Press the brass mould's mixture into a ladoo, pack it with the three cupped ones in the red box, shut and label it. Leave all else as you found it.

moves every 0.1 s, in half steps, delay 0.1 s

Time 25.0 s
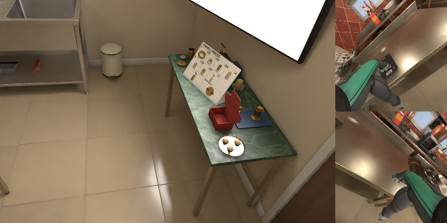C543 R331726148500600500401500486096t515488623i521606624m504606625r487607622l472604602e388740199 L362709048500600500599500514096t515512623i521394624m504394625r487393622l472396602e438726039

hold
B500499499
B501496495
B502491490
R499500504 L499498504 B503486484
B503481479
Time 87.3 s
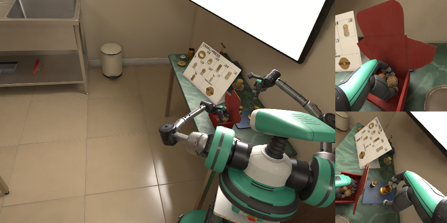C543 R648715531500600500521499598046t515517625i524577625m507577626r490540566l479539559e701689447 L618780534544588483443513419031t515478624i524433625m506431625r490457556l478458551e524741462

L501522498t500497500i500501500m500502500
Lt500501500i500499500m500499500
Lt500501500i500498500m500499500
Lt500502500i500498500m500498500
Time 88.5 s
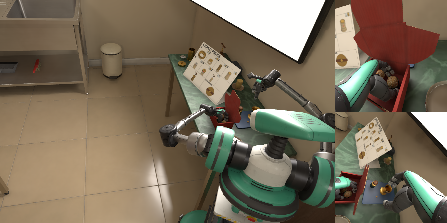C543 R648715531500600500521499598046t515517625i524577625m507577626r490540566l479539559e701689447 L618781534544588483443513419043t515482625i524425625m506424626r490460562l478461557e524742462

L501412498r500500502
L501416496r500500502
L501446496r500500502l500500501
L501480498
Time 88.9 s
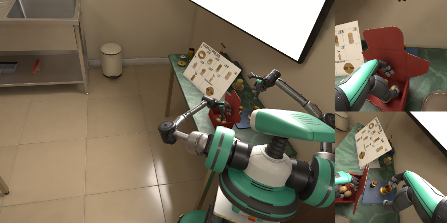C543 R648715530500600501521499598046t515517625i524577625m507577626r490540566l479539559e701689447 L618764534544588484443514419043t515482625i524425625m506424626r490460565l479461559e522736464

hold
hold
L491488479508520501500t500502500i500497500m500498500
L481476456517542505500t500506500i500494500m500495500e477476489
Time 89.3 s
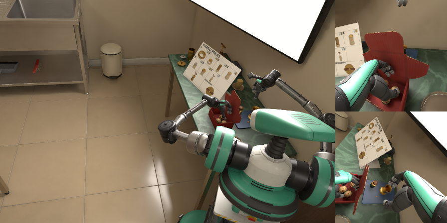C543 R648715531500600500521499598046t515517625i524577625m507577626r490540566l479539559e701689447 L618763532543589483439515422044t515482625i524424625m506423626r490460566l479461560e522736464

L473472438523556507500t500505500
L472474429526562506500
L483482424526566506500
L495490425528568505500
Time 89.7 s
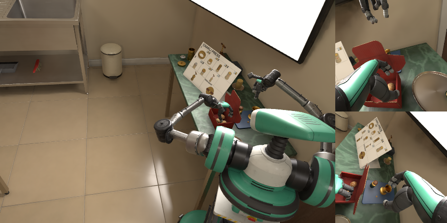C543 R648715530500600501521499598046t515517625i524577625m507577626r490540566l479539559e701689447 L612758519531594484412522458053t515487625i524419625m506419626r490460566l479461560e516731460

L505500427529568503500
L510506425530568501500
L514512422532568502500
L517516419532566502500
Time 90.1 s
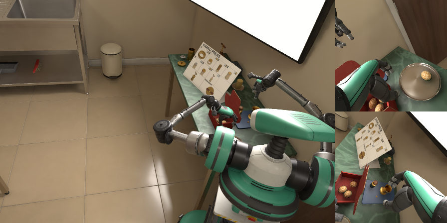C543 R648715531500600500521499598046t515517625i524577625m507577626r490540566l479539559e701689447 L614759505524597491403525502054t515487625i524419625m506419626r490460566l479461560e516732459

L519520419532564500500
L521524420532562500500
L519522426530556499500e507508503
L516518433528550500500
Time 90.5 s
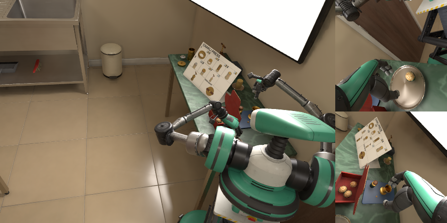C543 R648715531500600500521499598046t515517625i524577625m507577626r490540566l479539559e701689447 L618764489523597504415518550054t515487625i524419625m506419626r490460566l479461560e518735460

L510512448523542501500
L506510464519536501500
L503504482511522500500
L502502494504508500500
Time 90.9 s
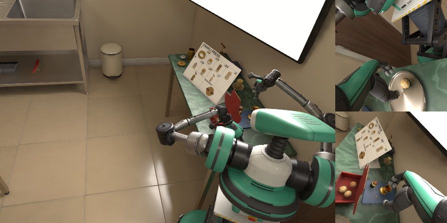C543 R648715531500600500521499598046t515517625i524577625m507577626r490540566l479539559e701689447 L620766480525596514434507575054t515487625i524419625m506419626r490460566l479461560e520737461

L501500498
hold
hold
hold
L500520500
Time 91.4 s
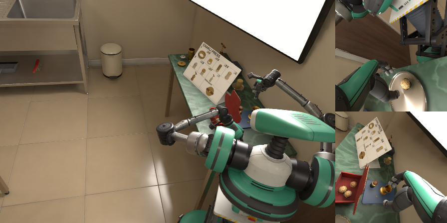C543 R648715531500600501521499598046t515517625i524577625m507577626r490540566l479539559e701689447 L620766480525596514434507575054t515487625i524419625m506419626r490460566l479461560e520737461

L499538497
L499548497
L498546499
L500540500
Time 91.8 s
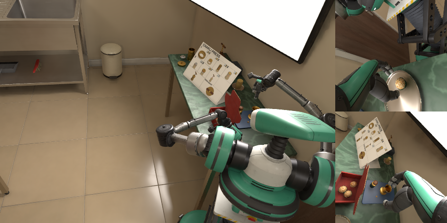C543 R648715531500600500521499598046t515517625i524577625m507577626r490540566l479539559e701689447 L620775479525596513434507575054t515487625i524419625m506419626r490460566l479461560e520739459

L500534500
L500524500
L500516500
L500508500
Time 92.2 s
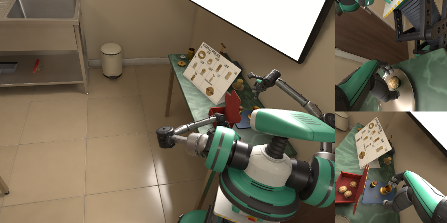C543 R648715531500600500521499598046t515517625i524577625m507577626r490540566l479539559e701689447 L620781479525596513434507575054t515487625i524419625m506419626r490460566l479461560e520740458

hold
hold
Lt500496500i500503500m500503500
Lt500494500i500505500m500506500
Lt500494500i500505500
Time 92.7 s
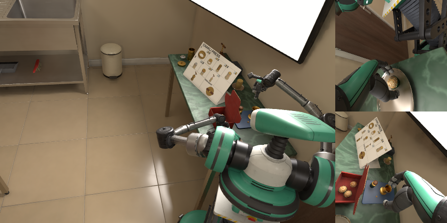C543 R648715531500600501521499598046t515517625i524577625m507577626r490540566l479539559e701689447 L620781480525596514434507575048t515484625i524421625m506422626r490460566l479461560e520741457

Lt500495500i500505500m500506500
Lt500496500i500505500m500506500
Lt500496500i500505500m500506500
Lt500496500i500505500m500506500
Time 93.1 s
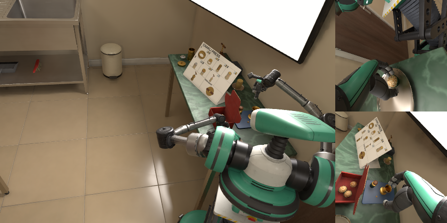C543 R648715531500600500521499598046t515517625i524577625m507577626r490540566l479539559e701689447 L620781480525596514434507575036t515479625i524428625m506429626r490460566l479461560e520741457

Lt500500499i500506500m500501499
Lt500497499i499501500m500502499
Lt501491498i499502499m500504498r500500499l500500499
Lt501489499r500500497l501500497
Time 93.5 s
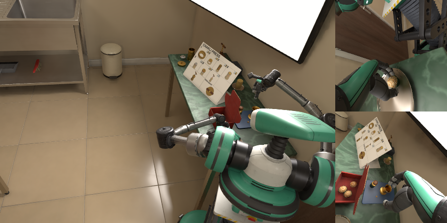C543 R648715531500600500521499598046t515517625i524577625m507577626r490540566l479539559e701689447 L620781480525596514434507575034t515479624i524429626m506431625r490460566l479461559e520741457

Lt501491499i500503499m500504499
Li500504499r500500497l501500497
Lt500493499r500500497l500500497
Lr500500497
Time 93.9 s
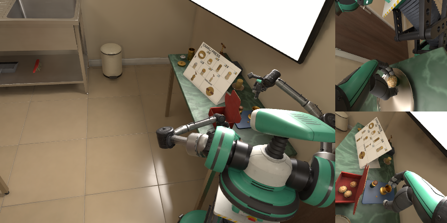C543 R648715531500600501521499598046t515517625i524577625m507577626r490540566l479539559e701689447 L620781480525596514434507575033t515478624i524429625m506431625r490460562l479461556e520741457

hold
L501492498r500500497l500499498
L500484500
L500472500
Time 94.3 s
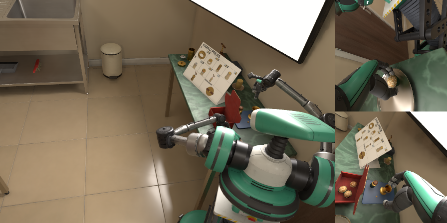C543 R648715531500600500521499598046t515517625i524577625m507577626r490540566l479539559e701689447 L620780479525596514434507575033t515478624i524429625m506431625r491460559l479460553e520741458

L499466504500496500500r499499499l500499499
L496464520502476501500
L495466541504454500500
L489460560509438499500r500498499l500499499
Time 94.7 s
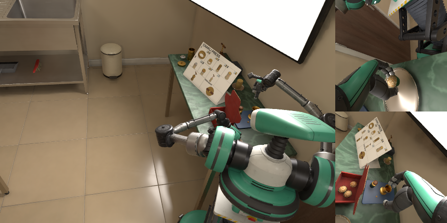C543 R648715531500600500521499598046t515517625i524577625m507577626r490540566l479539559e701689447 L619773484522596519422506563033t515478624i524429625m506431625r490459557l479459552e517736457

L484456573509432499500
L480454583509432499500t501491498i499505499m500505498
L480456584511432500500t501489498i499506499r500499499
L475462585512432498500
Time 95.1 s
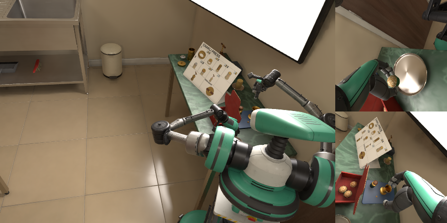C543 R648715531500600501521499598046t515517625i524577625m507577626r490540566l479539559e701689447 L615765499511594531403503525032t515478624i524429625m506431625r490458557l478458551e513730456

L473470586512430496500
L475482591512430496500
L480490595513430494500
L483498598514432493500
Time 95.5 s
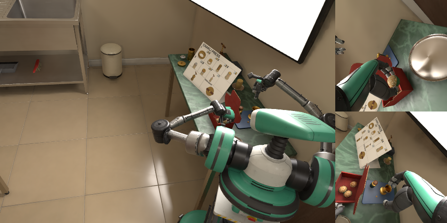C543 R648715530501600501521499598046t515517625i524577625m507577626r490540566l479539559e701689447 L609759520493591541405506470032t515477624i524429625m506431625r490457556l478458551e515731458

L486504602514434493500
L493508598511440494500
L501512589510446495500
L506512571509452495500
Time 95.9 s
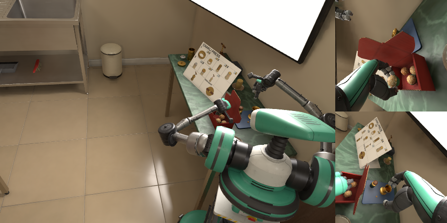C543 R648715531501600501521499598046t515517625i524577625m507577626r490540566l479539559e701689447 L606760540480589542427515434032t515477624i524429625m506431625r490457556l478458551e527742464

L509510553508460497500
L506506528504476500500
hold
Lt500491498i499505499m500504499
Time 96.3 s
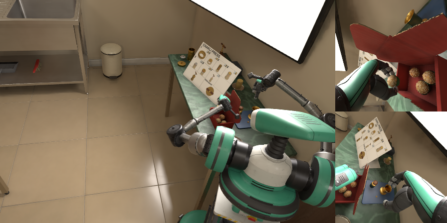C543 R648715531500600500521499598046t515517625i524577625m507577626r490540566l479539559e701689447 L607762548474588540441518421032t515477624i524429625m506431625r490457556l478458551e535746467

L501502498502500501500t500493498i499504499m500503499
hold
Lt500493499
L500504500
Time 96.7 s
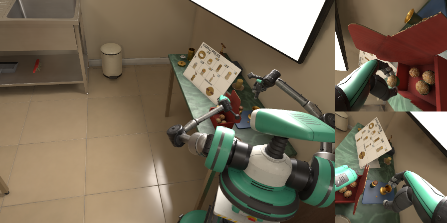C543 R648715531500600500521499598046t515517625i524577625m507577626r490540566l479539559e701689447 L607762547474588540441519421033t515478624i524429625m506431625r490457556l478458551e535747467

L501530498
L503560497
L503576497
L503574499e498516484
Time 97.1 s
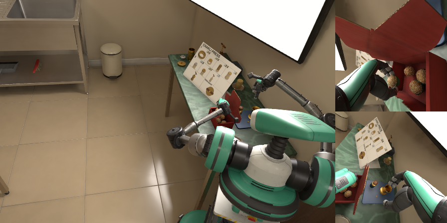C543 R648715531500600501521499598046t515517625i524577625m507577626r490540566l479539559e701689447 L608770547474588540441518421033t515478624i524429625m506432625r490457556l478458551e535749465

L503562499
L502542501t500494499i500503499
L503522499t500498500i500501500m500501500
Lt500501500i500499500m500499500
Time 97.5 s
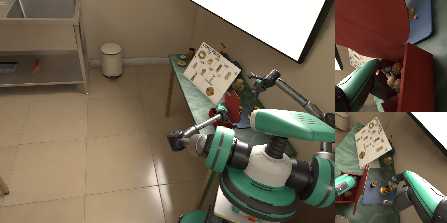C543 R648715531500600501521499598046t515517625i524577625m507577626r490540566l479539559e701689447 L608782547474588541441519421033t514478624i524429625m506431625r490457556l478458551e535752462

L501502498i500499500m500499500
Lt501502500i500498500m500498500
Lt501503500i500497500m500497500
Lt501504500i500497500m500497500
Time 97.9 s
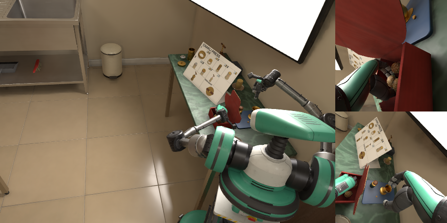C543 R648715531500600500521499598046t515517625i524577625m507577626r490540566l479539559e701689447 L608782547474588540441518422037t514480624i524427625m506429625r490457556l478458551e535752462

hold
Lt501503500
hold
L500492500t501501500
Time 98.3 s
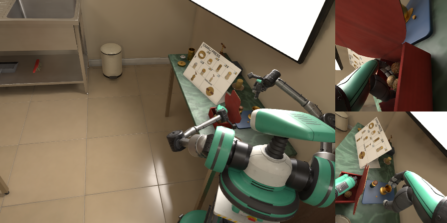C543 R648715531500600500521499598046t515517625i524577625m507577626r490540566l479539559e701689447 L608782547474588540441518422043t515484624i524425625m506427625r490457556l478458551e535752462

L498462499
L497428501t500499500m500499500r500500501l500500501
L499412502m500498500r500501502
L499418502r500502506l501502505
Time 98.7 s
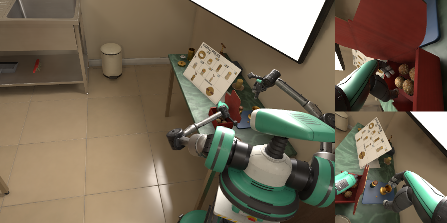C543 R648715531500600500521499598046t515517625i524577625m507577626r490540566l479539559e701689447 L608773547474588541441519422043t515483624i524425625m506426625r490457557l478458552e535750464

L500448500t500499500r500501504l500501503
L500480500m500499500l501503504
Lr500500502l501502503
hold
